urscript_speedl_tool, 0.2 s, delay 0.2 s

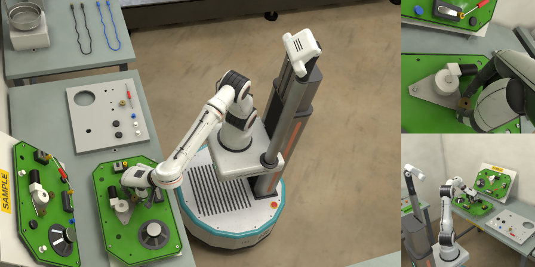R -114 1548 815, 0 100 0, -88 0 47, 9, tips 21 45 177, 23 87 179, 9 64 99, -14 58 89, -30 58 79. Base. Camera 1601, 8 80 59, 100 -9 0

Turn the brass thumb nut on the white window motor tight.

speedl(in_tool([0.000, 0.000, 0.000, 0.00, 0.00, 0.00]), a=5)
rq_move(226)
set_thumb([-0.024, 0.000, 0.002])
set_index([0.023, 0.004, 0.002])
set_middle([0.000, 0.000, 0.000])
set_ring([0.000, 0.000, 0.000])
set_little([0.000, 0.000, 0.000])
set_base([0.000, 0.000, 0.00])
